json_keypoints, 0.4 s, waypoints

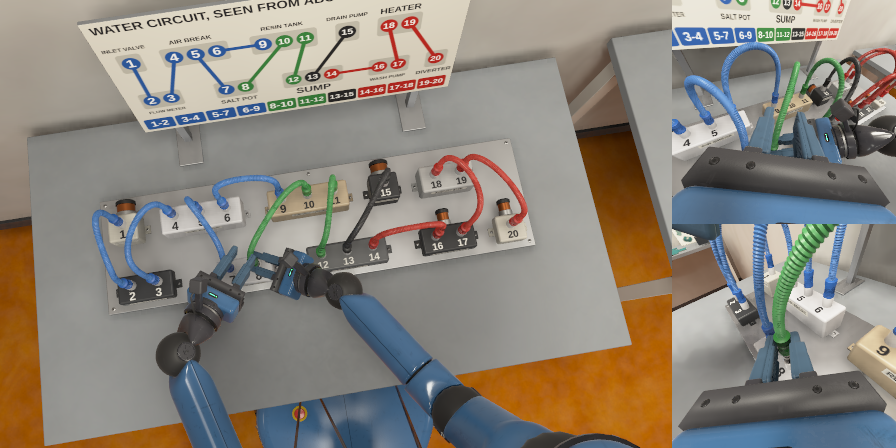R 474 145 119, 45 78 -42, 87 -50 1, 20. L 465 157 249, 74 -52 -43, -57 -82 1, 29. Base. Camera 269 7 1361, 21 -4 -98, -16 -99 0
{"right": {"points": [419.8, 50.5, 170.0, 456.6, 154.5, 118.9, 491.2, 134.8, 119.1]}, "left": {"points": [375.9, 219.8, 299.9, 450.7, 137.3, 249.0, 478.8, 177.4, 248.8]}, "base": [0.0, 0.0, 0.000]}

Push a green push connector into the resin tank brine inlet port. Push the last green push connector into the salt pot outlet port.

{"right": {"points": [421.1, 50.1, 166.8, 466.6, 149.2, 115.6, 484.0, 139.2, 115.8]}, "left": {"points": [376.1, 220.0, 299.9, 450.9, 137.4, 249.1, 479.0, 177.5, 248.8]}, "base": [0.0, -0.1, 0.000]}
